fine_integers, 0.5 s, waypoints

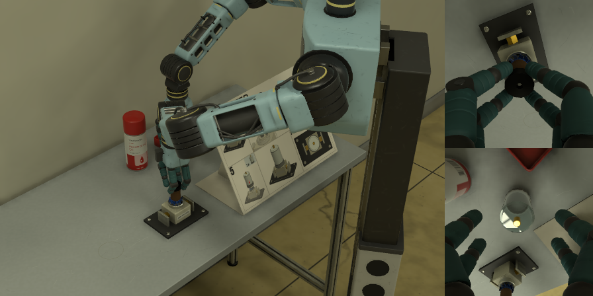R 469 -213 944, 0 0 -100, -94 -33 0, 78, tips 19 -47 131, 19 47 131, -19 48 131, -19 -48 131. L 432 -6 937, 0 0 -100, -58 81 0, 13, tips 19 14 131, 19 -14 131, -19 -15 131, -19 15 131. Base. Camera 48 1472 2161, 14 -80 -59, -98 -18 1
46896,-21251,94444,25597,-18194,-45,7775,1904,-4703,13110,1857,4693,13111,-1857,4753,13111,-1857,-4838,13064,43229,-637,93711,9567,-29907,-2,1255,1868,1429,13123,1857,-1446,13121,-1857,-1474,13086,-1857,1455,13131,0,0,0

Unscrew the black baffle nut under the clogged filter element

46901,-21253,94438,25601,-18195,-50,7784,1910,-4696,13115,1857,4721,13110,-1857,4798,13087,-1857,-4798,13068,43184,-659,93655,12799,-28664,-23,1419,1865,1602,13106,1857,-1546,13121,-1857,-1303,13117,-1857,476,13121,-1,-5,-3
